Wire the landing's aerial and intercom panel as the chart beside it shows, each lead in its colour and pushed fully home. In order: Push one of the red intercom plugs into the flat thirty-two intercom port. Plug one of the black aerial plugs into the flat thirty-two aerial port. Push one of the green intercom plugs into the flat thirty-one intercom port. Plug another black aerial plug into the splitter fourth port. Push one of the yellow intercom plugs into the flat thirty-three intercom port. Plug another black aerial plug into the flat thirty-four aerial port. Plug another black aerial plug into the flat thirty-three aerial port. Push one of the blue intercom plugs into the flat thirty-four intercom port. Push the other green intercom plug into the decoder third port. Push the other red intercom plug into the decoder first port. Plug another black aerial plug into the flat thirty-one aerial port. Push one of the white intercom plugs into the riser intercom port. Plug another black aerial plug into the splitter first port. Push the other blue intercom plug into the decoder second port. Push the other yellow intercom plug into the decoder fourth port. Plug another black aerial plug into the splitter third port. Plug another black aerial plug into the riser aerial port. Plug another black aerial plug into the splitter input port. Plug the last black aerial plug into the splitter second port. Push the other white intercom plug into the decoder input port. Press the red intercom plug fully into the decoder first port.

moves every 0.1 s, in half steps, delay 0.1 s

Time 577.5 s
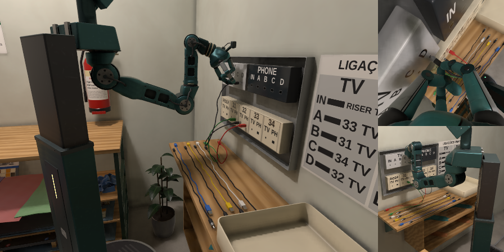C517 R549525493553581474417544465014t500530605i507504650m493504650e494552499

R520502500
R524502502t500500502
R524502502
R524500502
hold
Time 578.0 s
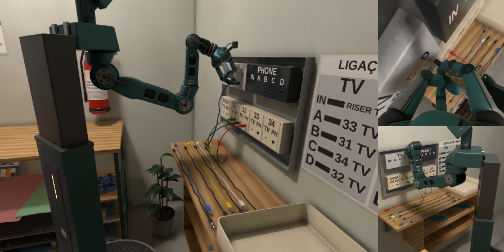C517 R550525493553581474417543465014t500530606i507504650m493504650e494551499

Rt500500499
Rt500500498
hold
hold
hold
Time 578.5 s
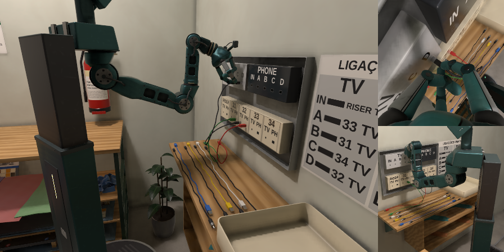C517 R550525493553581474417543465014t500530605i507504650m493504650e494551499

hold
hold
hold
hold
hold
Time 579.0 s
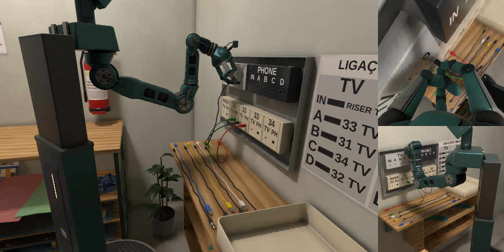C517 R550525493553581474417543465014t500529605i507504650m493504650e494551499

R516506501
R509506498
R503506498
R498504497
R496502498
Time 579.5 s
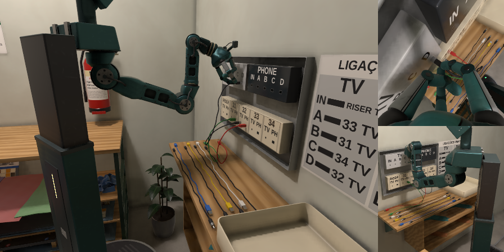C517 R550525493553580474417544465014t500530605i507504650m493504650e494551499

hold
hold
hold
Rt500500502i496498497m504497497
Ri509505499m491505499
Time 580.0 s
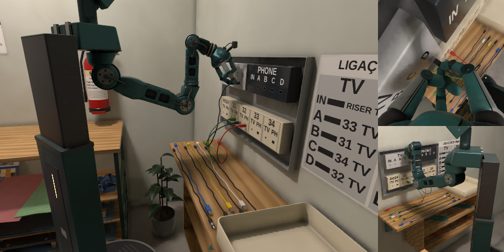C517 R550525493554580474417544465014t500529605i507504650m493504650e494552499

Rt500500499
Ri509505499m491505499
Ri506504502m492505503
Ri502501503m497502503
Rt500500501i500500503m500500503
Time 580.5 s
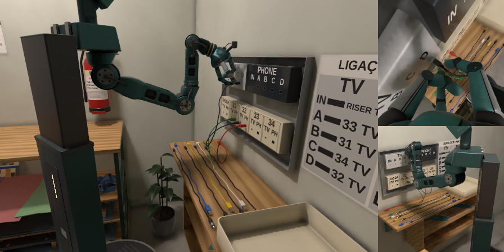C517 R550525493554580474417544465029t500530604i517510649m483510650e494552499

Rt500500502i498499503m502499502
Rm502499501
hold
Rt500500501
hold
R500500500500498500500
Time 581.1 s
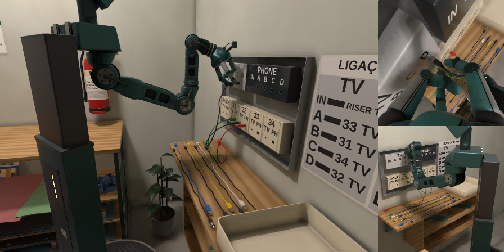C517 R550525493554580474417544465027t500530607i515509653m484509652e494552499

R494496499505490494500
R489492498510480487500
R478488497514468482500
R468488494514460479500
R461490492512458479500
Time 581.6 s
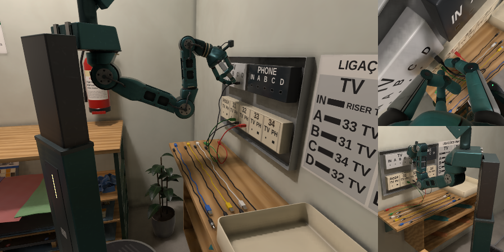C517 R546523493567574493432557453027t500530607i515509653m484509652e494556489

R458498487509458478500
R454510475508460481500
R450522463509462486500
R448538444517468490500
R448552427530476493500
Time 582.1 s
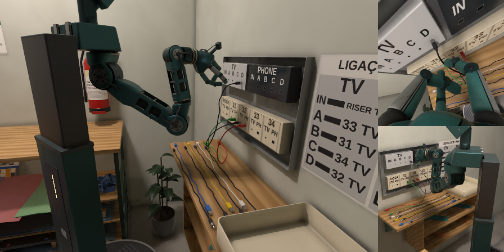C517 R534526486575562523461570441027t500530607i515509653m484509652e486569462

R455564414543488498500
R465570406553502500500
R480574407554514499500
R494574412553522498500
R503576418551528494500
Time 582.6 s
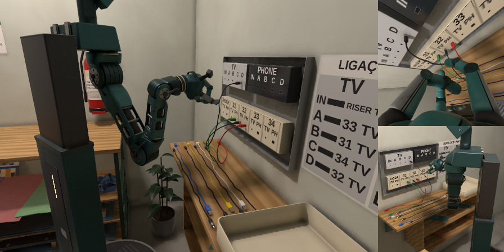C517 R526543463579543544462590478027t500530607i515509653m484509652e451594452

R508580421547534492500
R512588423540540490500
R512594423534546489500
R513596428527552492500
R514598432521554494500
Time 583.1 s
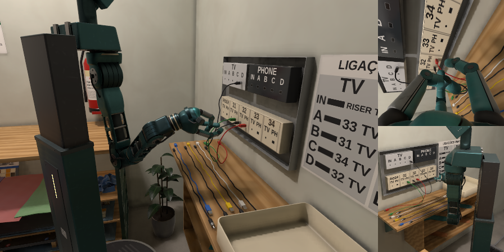C517 R529566442595523523472593524027t500530607i515509653m484509652e427604470

R512596436513556500500
R507592442508556504500
R502566459502544506500
R501544474502528509500
R502526483499520508500
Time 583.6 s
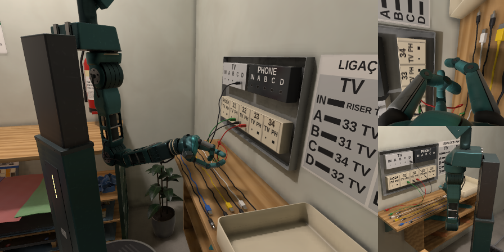C517 R530586428596525485483590540027t500530607i515509653m484509652e418605477

R504522485498518504500
R502526483499518506500
R502528483500518507500
R505538476499526516500
R506554468500536527500
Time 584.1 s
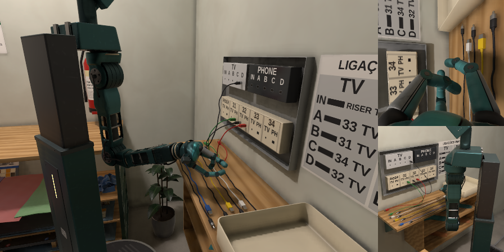C517 R531593422589532467484589543027t500530607i515509653m484509652e419605477

R508564467502540539500
R510560470502540546500
R509552478503534548500
R506544485506526548500
R503532490507518542500
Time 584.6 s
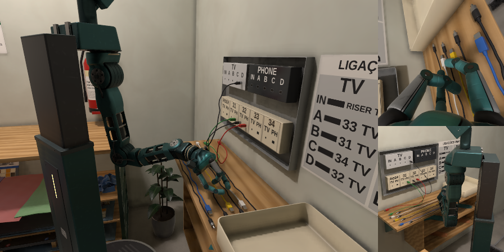C517 R532609415556562445466578553027t500530607i515509653m484509652e432603474

R502522496506510535500
R500514500502504523500
hold
R500500500
hold
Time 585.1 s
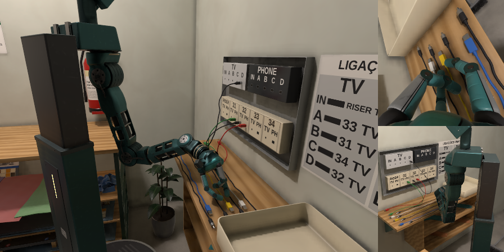C517 R532613414542572445456569557027t500530607i515509653m484509652e438602472

Ri503502500m497502501
hold
Rm498501500
hold
hold
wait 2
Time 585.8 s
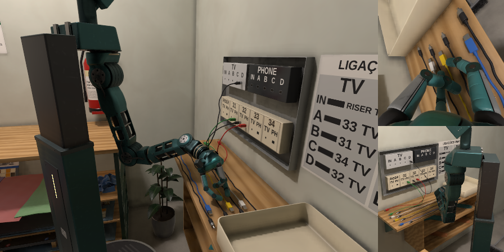C517 R532613414542572445456570557031t500530607i518511653m482510652e438602472

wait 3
R508500487
R515502476502500499500
R515512476502498499500
R509524486
R504528492
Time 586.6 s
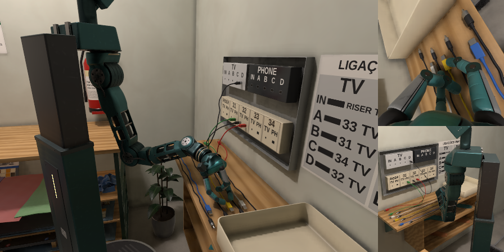C517 R534615410543572446456569557031t500530607i518511653m482510652e440601471

R502526499
R500518500m499500500
hold
Ri502501500
R501506502i503502501m498501501
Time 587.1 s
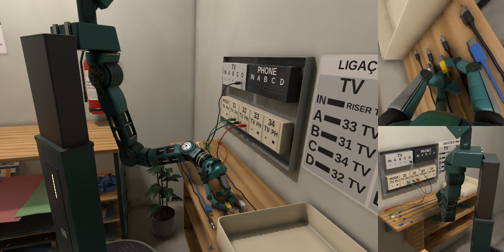C517 R534618410543572445456570557031t500530607i517510652m482510652e440601471

Ri505503501
Ri491495501m509495501
Ri488493498m512493498
Rm510494498
Ri493497497m507498497
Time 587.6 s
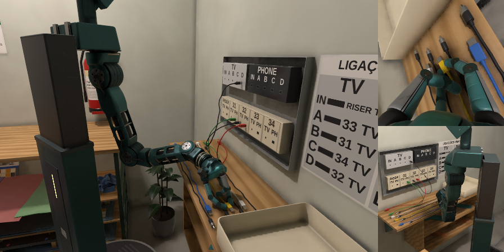C517 R534618410543572445456570557025t500530607i514508654m486508654e440602471

Ri493497497m507498497
Ri493497497m507499498
Rm507499498
hold
hold
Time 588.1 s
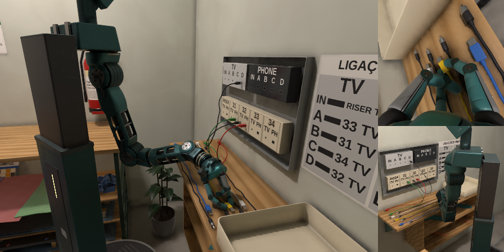C517 R534618410543572445456570557025t500530607i514508653m486508654e440601471

hold
R502498499
R502488499
R503476500
R500466500
R498460501
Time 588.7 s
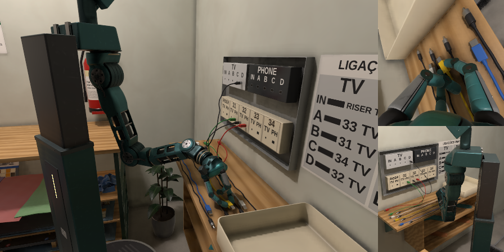C517 R535614410543572446456569557025t500530607i514508653m486508654e441601470

R500462500
R501476502
hold
hold
hold
